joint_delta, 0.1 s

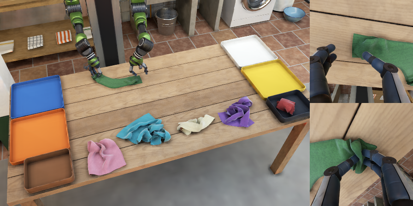R joints 1 -15 97 31 -52 129, 417 -179 20, 2 1 -100, -79 -61 -2, 5, tips 0 -13 146, 12 9 147, -12 10 147. L joints -8 14 74 40 -82 96, 544 82 67, 0 0 -100, 3 -100 0, 57, tips 0 10 146, 12 -64 147, -12 -64 147. Torso joints 756. Base. Camera 1978 -250 1393, -64 20 -74, 31 95 0

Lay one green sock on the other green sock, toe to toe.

R493502511490491518495t500511496i500492497m500492497 L500500500500500500501t500500500i500501500m500500500 B500500500
